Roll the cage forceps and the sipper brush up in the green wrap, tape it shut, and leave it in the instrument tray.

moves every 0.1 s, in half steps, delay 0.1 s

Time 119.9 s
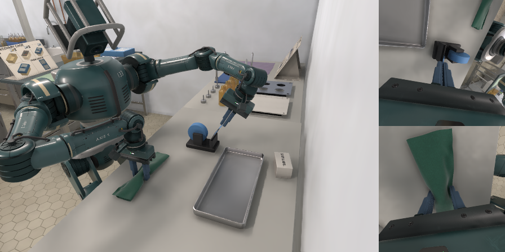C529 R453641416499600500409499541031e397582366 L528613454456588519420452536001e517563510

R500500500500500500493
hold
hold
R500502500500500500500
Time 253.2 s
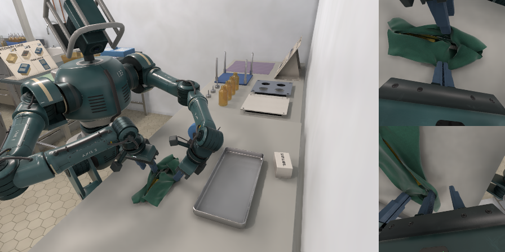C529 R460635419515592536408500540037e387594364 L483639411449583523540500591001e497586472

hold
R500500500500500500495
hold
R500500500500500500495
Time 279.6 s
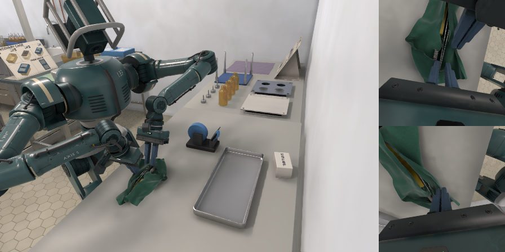C529 R448636419516592536409500540002e375593362 L458637429483591462409500541014e516565503

hold
L499504501
hold
hold
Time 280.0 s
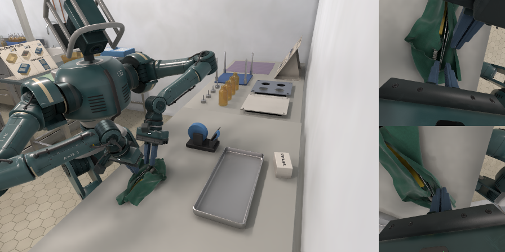C529 R448636419516592536409500540002e375593362 L458637429483591462409500541014e516565503

hold
hold
hold
hold
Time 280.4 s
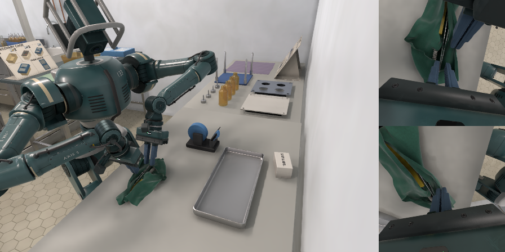C529 R448636419516592536409500540002e375593362 L458637429483591462409500541014e516565503

hold
hold
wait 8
L500504500500500500494
hold
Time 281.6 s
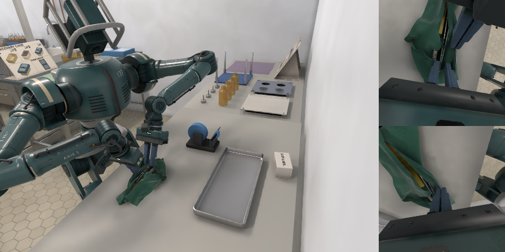C529 R448636419516592536409500540002e375593362 L458637429483591462409500541014e516565503

L499504501503500500496
L500502500503500500497
hold
L500500500
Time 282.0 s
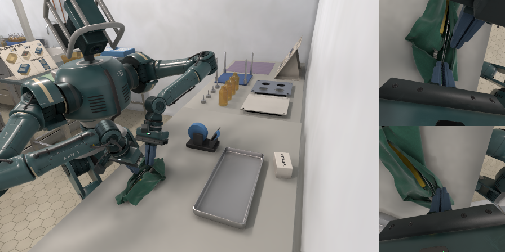C529 R448636419516592536409500540002e375593362 L458638429483591463409500541005e516565503

L500500500500500500497
hold
hold
hold
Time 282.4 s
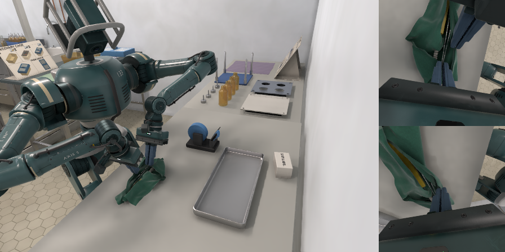C529 R448636419516592536409500540002e375593362 L458638429483591463409500541004e516565503

hold
hold
hold
hold
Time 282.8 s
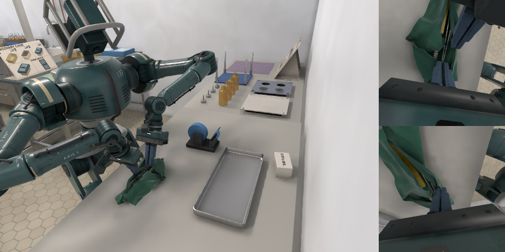C529 R448636419516592536409500540002e375593362 L458638429483591463409500541004e516565503

hold
hold
hold
hold
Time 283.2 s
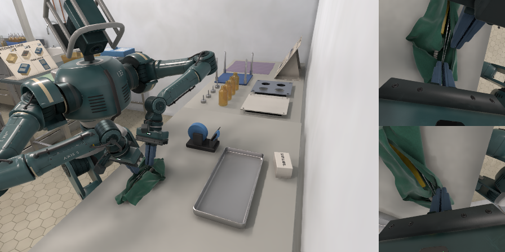C529 R448636419516592536409500540002e375593362 L458638429483591463409500541004e516565503

hold
hold
hold
hold
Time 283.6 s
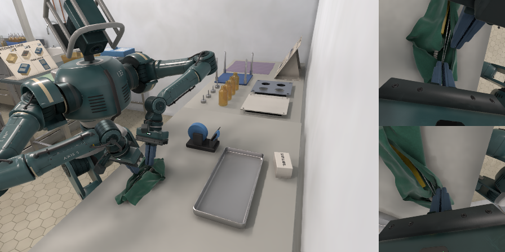C529 R448636419516592536409500540002e375593362 L458638429483591463409500541004e516565503

hold
hold
hold
hold
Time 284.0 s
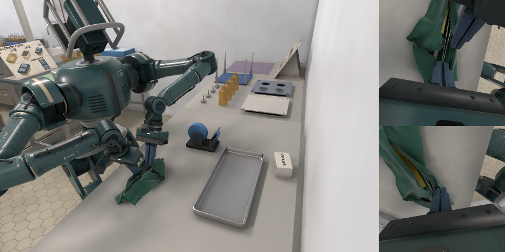C529 R448636419516592536409500540002e375593362 L458638429483591463409500541004e516565503

hold
hold
hold
hold
hold
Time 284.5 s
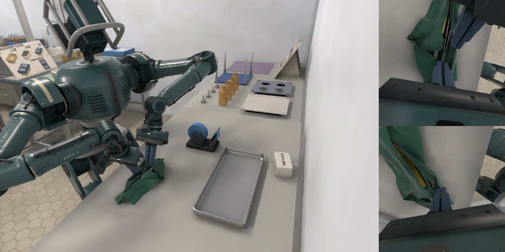C529 R448636419516592536409500540002e375593362 L458638429483591463409500541004e516565503

hold
hold
hold
hold
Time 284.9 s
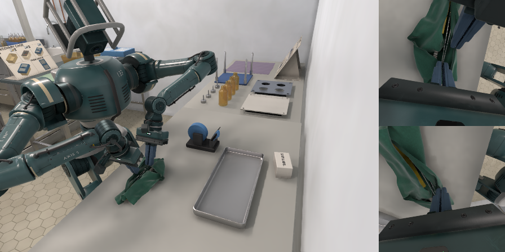C529 R448636419516592536409500540002e375593362 L458638429483591463409500541004e516565503

hold
hold
hold
hold
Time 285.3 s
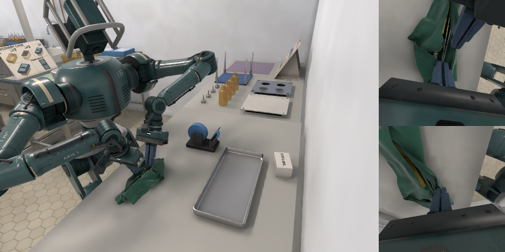C529 R448636419516592536409500540002e375593362 L458638429483591463409500541004e516565503

hold
hold
hold
hold
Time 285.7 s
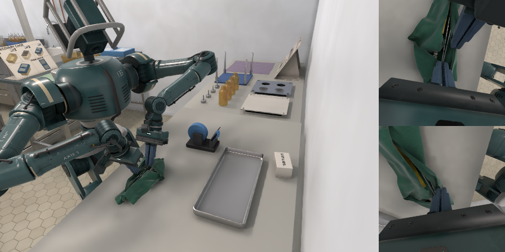C529 R448636419516592536409500540002e375593362 L458638429483591463409500541004e516565503

hold
hold
hold
hold
